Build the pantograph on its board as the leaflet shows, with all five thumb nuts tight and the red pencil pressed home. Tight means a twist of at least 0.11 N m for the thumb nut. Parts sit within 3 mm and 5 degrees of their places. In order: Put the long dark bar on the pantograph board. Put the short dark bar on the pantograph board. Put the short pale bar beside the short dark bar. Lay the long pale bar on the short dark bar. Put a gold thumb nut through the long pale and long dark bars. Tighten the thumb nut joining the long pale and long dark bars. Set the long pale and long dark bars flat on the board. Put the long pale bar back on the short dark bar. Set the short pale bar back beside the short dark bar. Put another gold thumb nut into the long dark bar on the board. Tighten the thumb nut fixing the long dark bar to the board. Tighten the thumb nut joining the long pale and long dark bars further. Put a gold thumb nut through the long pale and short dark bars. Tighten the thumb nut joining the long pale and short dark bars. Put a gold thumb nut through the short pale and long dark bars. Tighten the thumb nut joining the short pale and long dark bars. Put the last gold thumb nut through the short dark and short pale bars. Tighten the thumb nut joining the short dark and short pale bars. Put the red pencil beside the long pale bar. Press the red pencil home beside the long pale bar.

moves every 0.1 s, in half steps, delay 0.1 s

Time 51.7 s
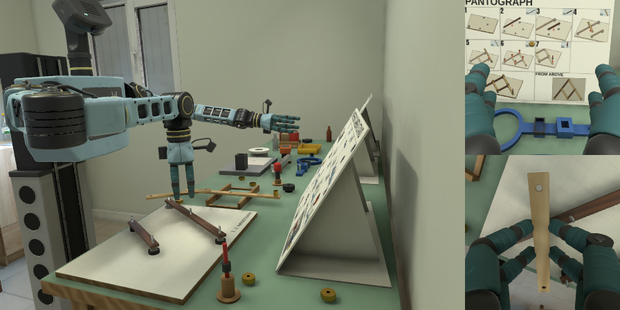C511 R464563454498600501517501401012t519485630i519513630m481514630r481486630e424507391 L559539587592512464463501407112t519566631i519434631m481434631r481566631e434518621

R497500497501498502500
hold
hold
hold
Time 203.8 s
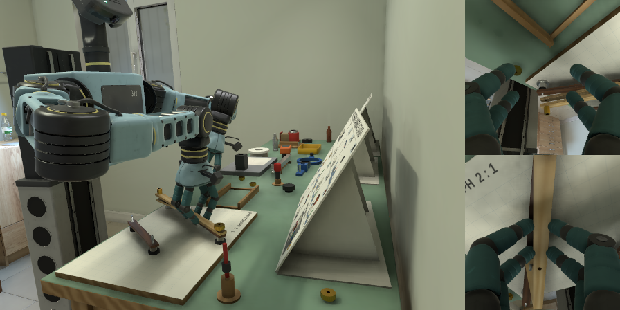C511 R474571435493599510425502434013t519484631i519514630m481512630r481483631e445513362 L474559486466593485533497406060t519538631i519462631m481463632r481538631e487519567

R487494492501490504500
R487494492501490504500m500485492
Rm500489494r500518491
Rt500508497i500487494m500488494r500516493
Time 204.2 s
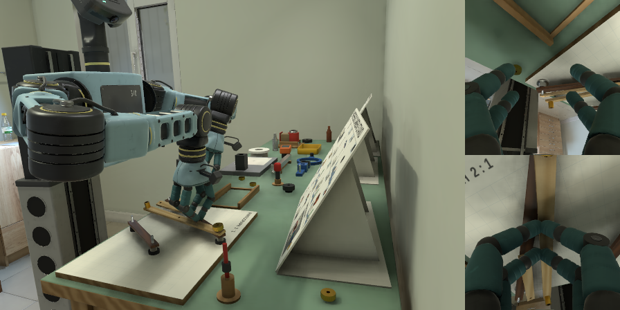C511 R472570434491599511428501430000t518493627i519505626m481504626r481493627e444512361 L473559486466593486533497406060t519538631i519462631m481463632r481538631e487519567

hold
Rt500497504i500505505m500505505r500498504
Rt500498503i500504504r500499503
Rt500500502i500502503m500502504r500501502
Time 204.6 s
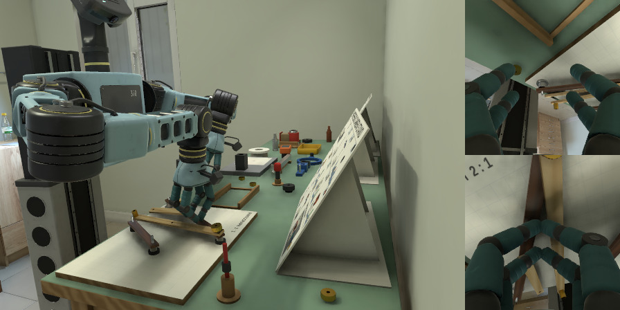C511 R472570434490599511429501429000t518492630i519506629m481506629r481492630e444512361 L473559486466593486533498406060t519538631i519462631m481463632r481538631e487519567

R496496501t500494500i500508501m500508501r500493500
R492490502t500493500r500493500
R488482502m500506500
R488482502
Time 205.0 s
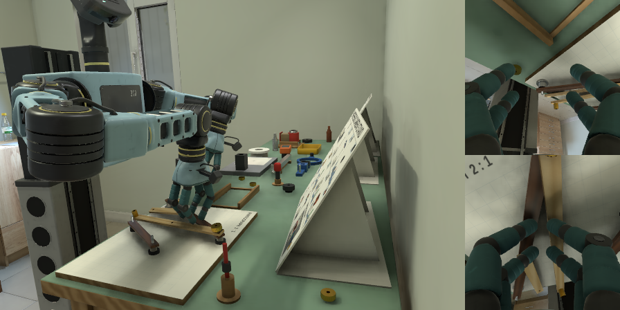C511 R472569434491599511429501429009t518487631i519512631m481512631r481488631e444512361 L473559486466593486533498406060t519538631i519462631m481463632r481538631e487519567

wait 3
L498500501
R498500501
L498502501
R498502501e500488500 Le498492501
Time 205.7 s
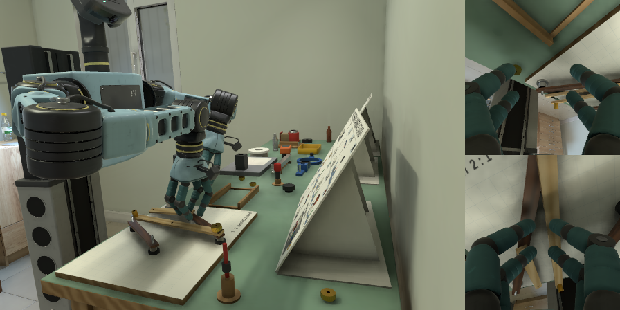C511 R471567434491599511429501429014t518485631i519515631m481514631r481485631e444511361 L473559486466593486533497406060t519538631i519462631m481463632r481538631e487519567

Re500482500 Le496486501
Re499476503 Le494480502
Re499478503 Le494478502
Re499476503 Le492474502
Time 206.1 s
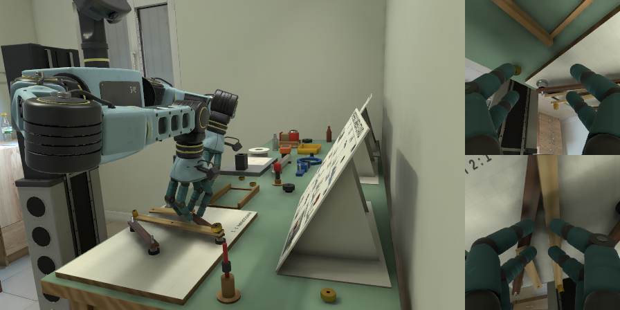C511 R471567434490599511429501429014t518485631i519515631m481514631r481485631e444509361 L473559486466593486533498406060t519538631i519462631m481463632r481538631e486517567

Re499474503 Le492470502
Re499470503 Le492468502
Re499468504 L498500501e492466502
Re499468504 Le492464501
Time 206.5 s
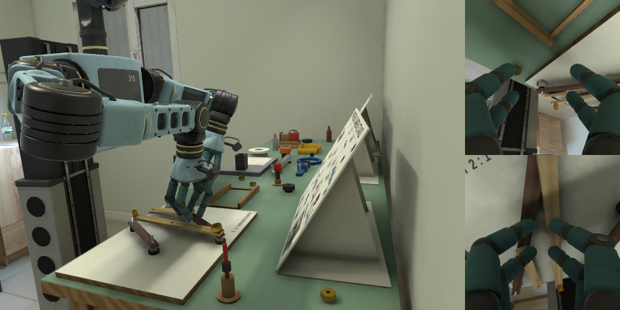C511 R471568434490599511429501429015t518485631i519515631m481515631r481485631e443505361 L473559485466593486533498406060t519538631i519462631m481463632r481538631e485512567

Re499466504 Le494464500
Re499468504 Le494466500
Re499470504 Le493468498
R498498501e500470506 Le493466498
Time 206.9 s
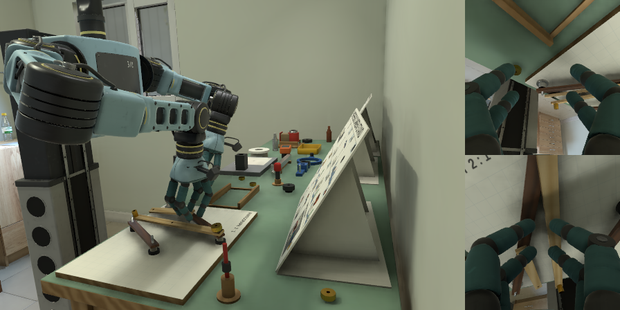C511 R471568434490599511429501429015t518485631i519515631m481515631r481485631e443499362 L473559486466593486533498406060t519538631i519462631m481463632r481538631e484506567

Re500472506 L498498501e493468498
Re500474506 Le495472497
R498498501e499478504 Le495478497
hold
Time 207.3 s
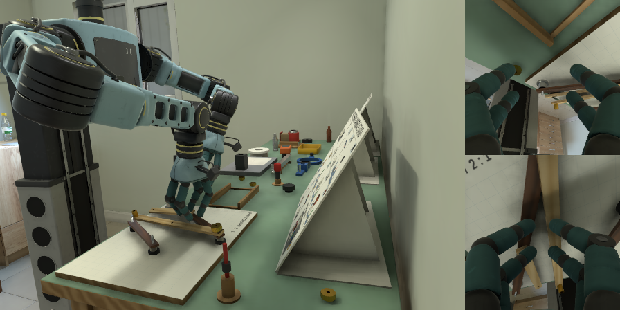C511 R471568434490599511429501429015t518485631i519515631m481515631r481485631e443494363 L473559486466593486533498406060t519538631i519462631m481463632r481538631e483501567

Re499486503 L498496501e497486499
hold
hold
L498500501
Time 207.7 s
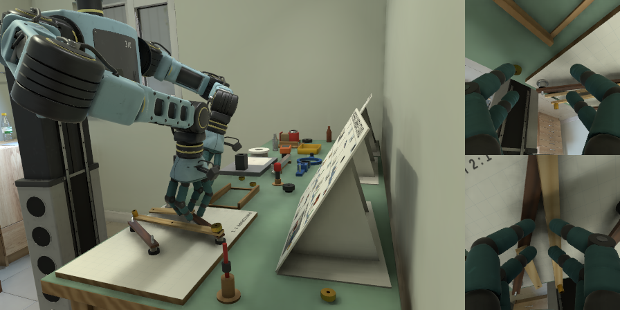C511 R471567434490599511429501429015t518485631i519515631m481515631r481485631e443492364 L473559486466593486533498406060t519538631i519462631m481463632r481538631e482499567

hold
hold
R486500502498496492500t500499500i500502500m500502500r500498500
R474502504498492486500t500497500i500503500m500504500r500496500
R465504507496490482500r500497500
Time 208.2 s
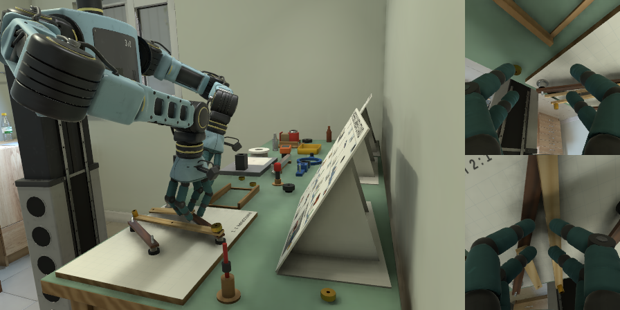C511 R471567434491599511430501429015t518484631i519516631m481515631r481485631e443492364 L473559486466593486533498406060t519538631i519462631m481463632r481538631e482499567

R463504510498490480500t500496500i500504500m500504500r500496500
R461506510496488480500
R462508512496488480500t500497500i500504500m500504500r500497500
R461508510496488480500
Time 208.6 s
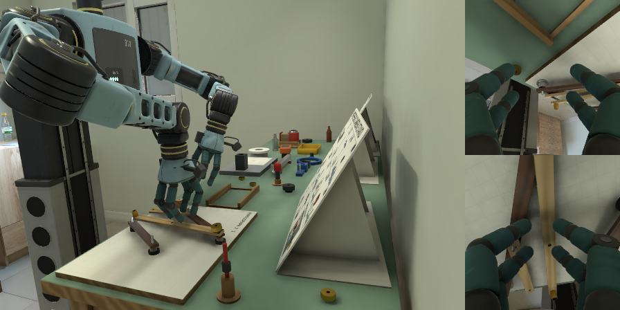C511 R465569435502600509435508425023t518480631i519520631m481519631r481480631e440493362 L473559486466593486533497406060t519538631i519462631m481463632r481538631e482499567

R463506510498490482500m500502500r500498500
R473502507r500499500
R484500503500496494500
hold
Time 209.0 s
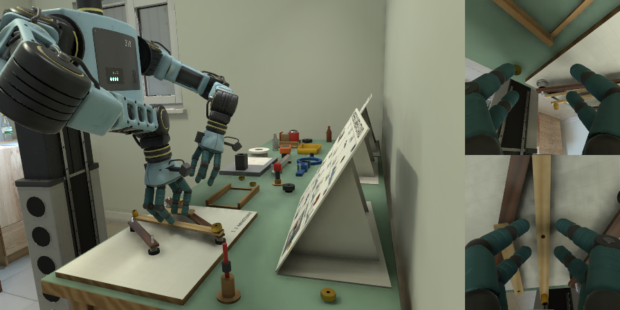C511 R460570437511599508440513421028t518478631i519522631m481522631r481478631e438495362 L473559486466593486533497406060t519538631i519462631m481463632r481538631e482499567

hold
hold
R501504502
R503508501i500499500
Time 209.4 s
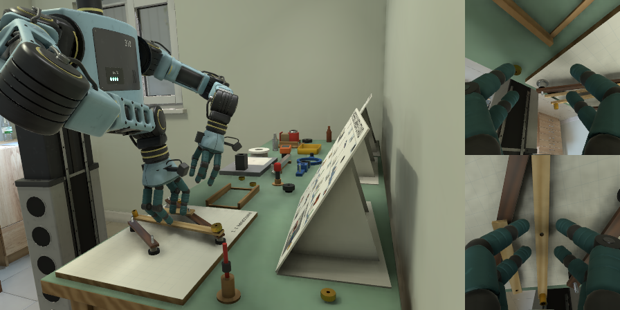C511 R459570437512599508441514420028t518478631i519522631m481522631r481478631e438495362 L473559486466593486533497406060t519538631i519462631m481463632r481538631e482499567

R503514501
R503516501
R503516501
R503514501
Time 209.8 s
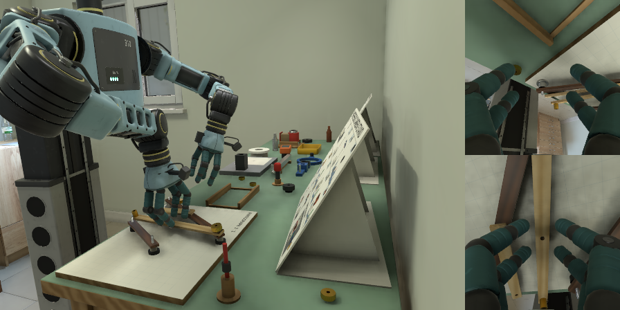C511 R460572437512599508441513420027t518478631i519522631m481522631r481478631e438496362 L473559486466593486533497406060t519538631i519462631m481463632r481538631e482499567

R503512501
R500510500
R500508500
R499508503
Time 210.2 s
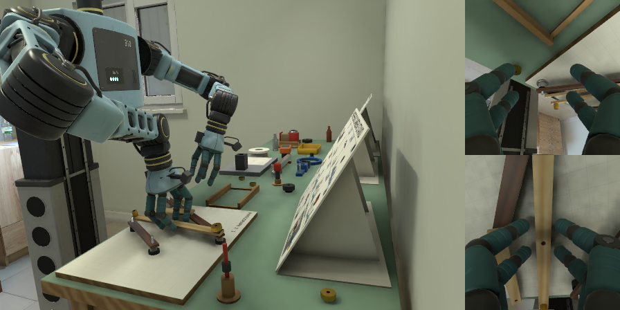C511 R461574437512599508441514420027t518478631i519521631m481522631r481478631e438497363 L473559486466593486533497406060t519538631i519462631m481463632r481538631e482499567

hold
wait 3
R497500499
hold
R497502497
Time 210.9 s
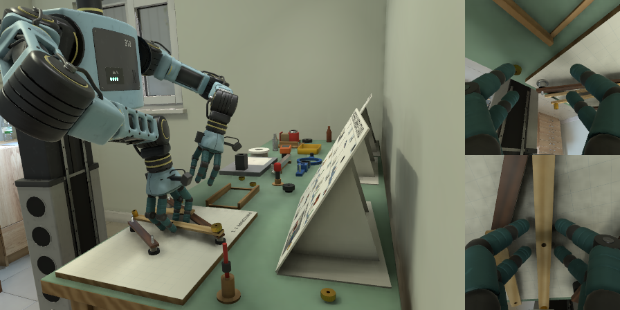C511 R461575437512599508441514420027t518478631i519521631m481522631r481478631e438498363 L473559486466593486533497406060t519538631i519462631m481463632r481538631e482499567

hold
R497502499
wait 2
Rt500502500i500496499m500496499r500505499
Rt500510497i500484495m500484495r500517495
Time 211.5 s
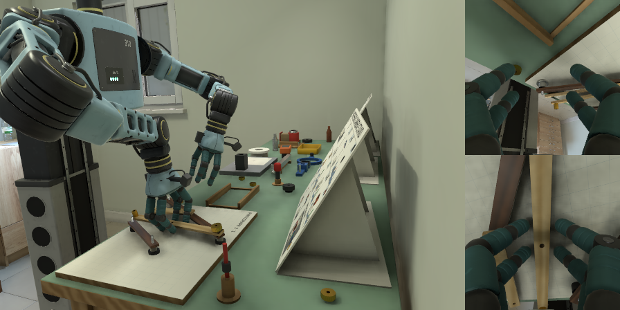C511 R460576437512599508441513420027t518478631i519521631m481521631r481478631e438497363 L473559486466593486533497406060t519538631i519462631m481463632r481538631e482499567

Rt500519492i500472487m500472487r500529486
Rt500521491i500469484m500469484r500531483
Rt500520490i500470482m500470482r500532481
Rt500519491
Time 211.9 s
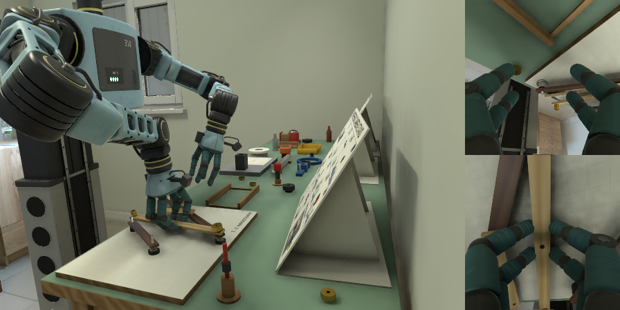C511 R460576437512599508441514420012t518485629i519513629m481514629r481486629e438498363 L473559486466593486533497406060t519538631i519462631m481463632r481538631e482499567

hold
Ri500471483
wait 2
R500496500499500503500
R500494500498500507500
R500492500497500509500
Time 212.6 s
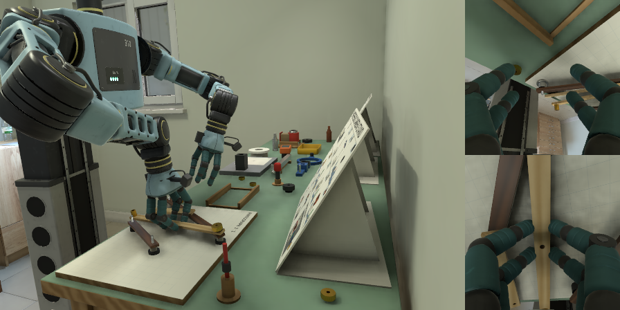C511 R460576437512599508441513420012t518485629i519513629m481514629r481486629e438498363 L473559486466593486533497406060t519538631i519462631m481463632r481538631e482499567

R500492500497500509500
R498490501499498509500
R499490503499498509500
R498490501499498509500
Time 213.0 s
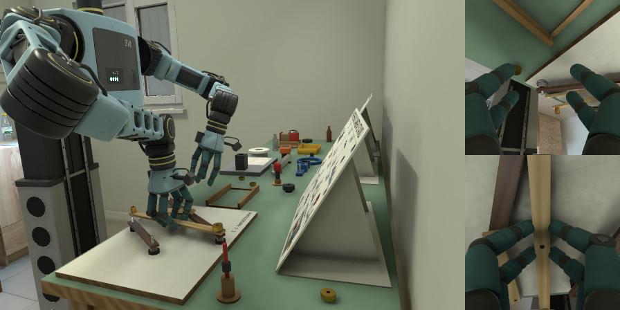C511 R460575437506600506441509420012t518485629i519513629m481514629r481486629e440497364 L473559486466593486533497406060t519538631i519462631m481463632r481538631e482499567

R500492500497498509500
hold
hold
hold
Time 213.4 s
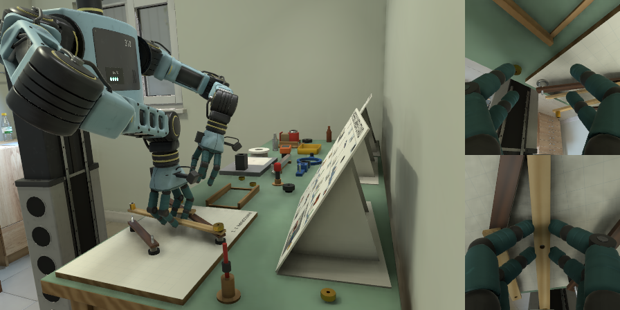C511 R460573437501600505441504419012t518485629i519513629m481514629r481486629e441496365 L473559486466593486533497406060t519538631i519462631m481463632r481538631e482499567

hold
R497496499499500503500
R499492498498498507500
R499490498497498509500
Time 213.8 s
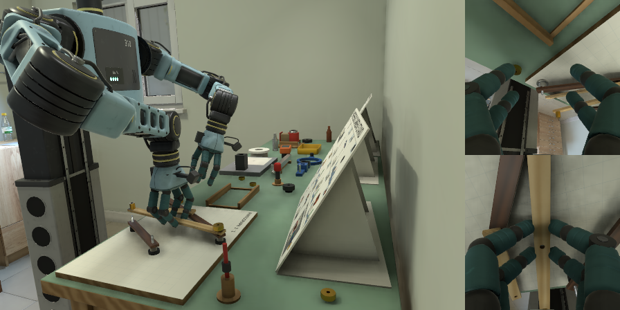C511 R460573436500600504441504419012t518485629i519513629m481514629r481486629e442496365 L473559486466593486533497406060t519538631i519462631m481463632r481538631e482499567

R499490498495498510500e517490507
R499492498495498510500
R499492498495498510500
R497492499499496509500
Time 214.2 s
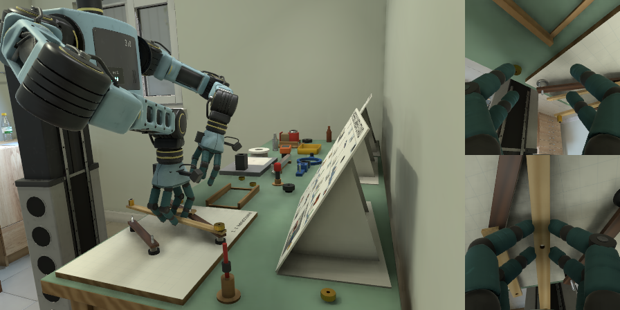C511 R460572436494600502442498418012t518485629i519513629m481514629r481486629e444495366 L473559486466593486533497406060t519538631i519462631m481463632r481538631e482498567

R496492495500494506500
R496492493502494506500
R495492491501492504500
R493492492503492503500
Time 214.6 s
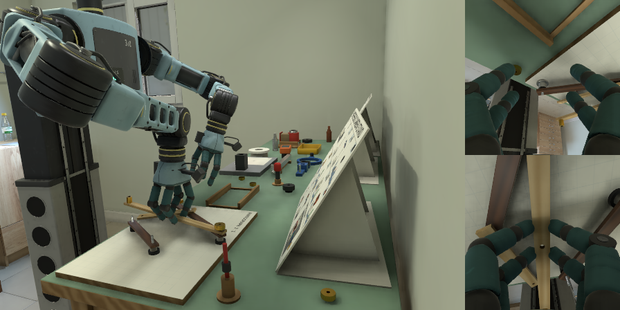C511 R460570435490599502445496417012t518485629i519513629m481514629r481486629e445494366 L473559486466593486533497406060t519538631i519462631m481463632r481538631e482498567

R492494490503490503500
R492494488503490503500
R492496488501488502500
R492496488501488502500
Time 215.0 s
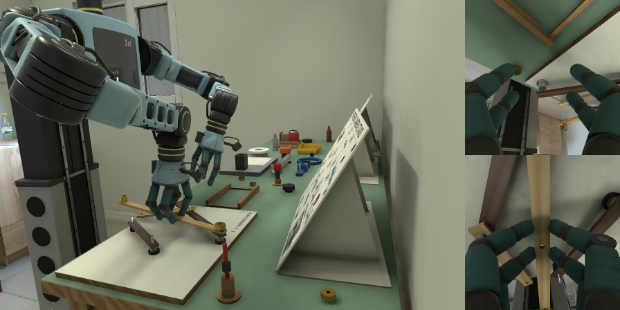C511 R459569433487599503450496414012t518485629i519513629m481514629r481486629e443493364 L473559486466593486533497406060t519538631i519462631m481463632r481538631e482498567

R492498488500488500500
R492498488500488500500
R492498488500490500500
R495498491500492500500
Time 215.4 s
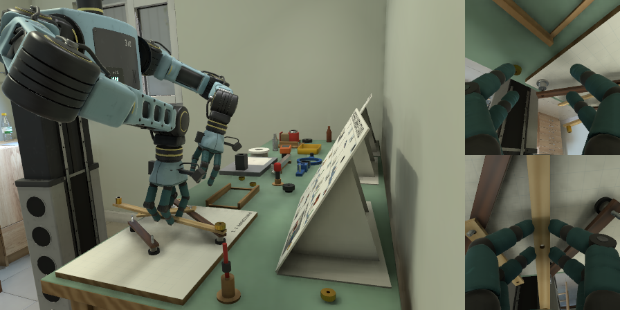C511 R458569431487599502456496410012t518485629i519513629m481514629r481486629e442492363 L473559486466593486533497406060t519538631i519462631m481463632r481538631e482498567

hold
hold
R498498501
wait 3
R496498501
hold
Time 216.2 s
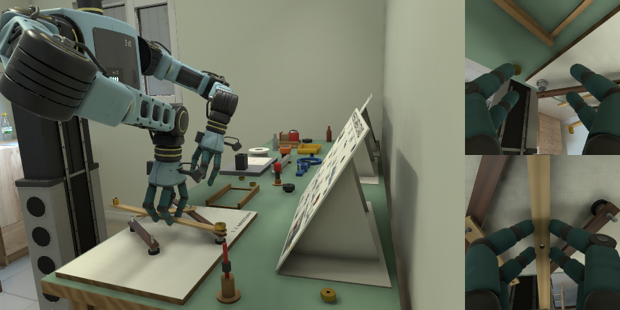C511 R458569430487599502459496409012t518485629i519513629m481514629r481486629e441491362 L473559486466593486533497406060t519538631i519462631m481463632r481538631e482498567

R494498502
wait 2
R494500500500498500500
R493502498499496498500
R492502496499494498500
R492502494499494498500
